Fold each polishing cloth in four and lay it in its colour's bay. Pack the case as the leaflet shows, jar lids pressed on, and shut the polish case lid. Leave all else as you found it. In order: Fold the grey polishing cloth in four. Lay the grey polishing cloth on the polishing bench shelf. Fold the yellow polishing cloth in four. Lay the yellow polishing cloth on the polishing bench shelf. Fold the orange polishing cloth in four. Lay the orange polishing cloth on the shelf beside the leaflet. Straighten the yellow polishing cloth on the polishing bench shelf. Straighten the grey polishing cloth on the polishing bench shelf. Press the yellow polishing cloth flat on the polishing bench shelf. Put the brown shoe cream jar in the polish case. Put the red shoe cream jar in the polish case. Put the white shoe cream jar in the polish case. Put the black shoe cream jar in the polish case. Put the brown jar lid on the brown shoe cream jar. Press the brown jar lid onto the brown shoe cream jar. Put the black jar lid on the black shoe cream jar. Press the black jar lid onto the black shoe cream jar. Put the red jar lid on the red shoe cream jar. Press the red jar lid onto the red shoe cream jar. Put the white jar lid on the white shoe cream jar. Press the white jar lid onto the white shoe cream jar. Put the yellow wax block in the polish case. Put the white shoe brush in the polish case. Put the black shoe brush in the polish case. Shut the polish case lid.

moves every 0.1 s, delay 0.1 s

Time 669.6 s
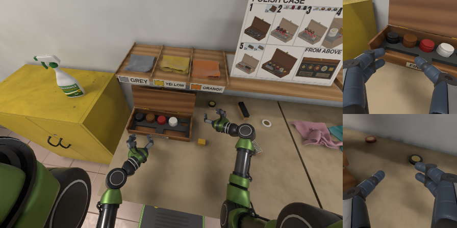C553 R562664376485539591596485523058t500462646i512536646m488537647e560656248 L460659332492532594600499508056t500537645i512464647m488464647e448634192

R519514546500504499500
R516514547
R512514547
R510515546500501500500
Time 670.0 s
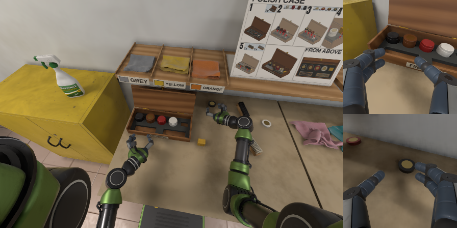C553 R568669391488539591597484519058t500462646i512536646m488537647e564653260 L460659332492532594600500508056t500537645i512464647m488464647e448634192

R508513539500501500500
R505509530
R503505518
hold
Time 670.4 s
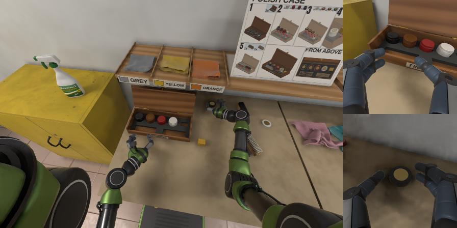C553 R570673404489539591597484518058t500462646i512536646m488537647e568649273 L460659332492533594600500508056t500537645i512464647m488464647e448634192

R500500502
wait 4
R499499499
hold
hold
R499500500
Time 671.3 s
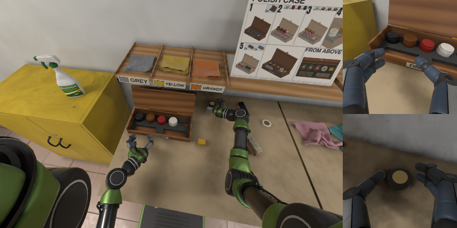C553 R570673405489539591597484518058t500462646i512536646m488537647e568648275 L460659332492532594600500508056t500537645i512464647m488464647e448634192

R499501501
R500503502
R500505503
R500505503
R500506502
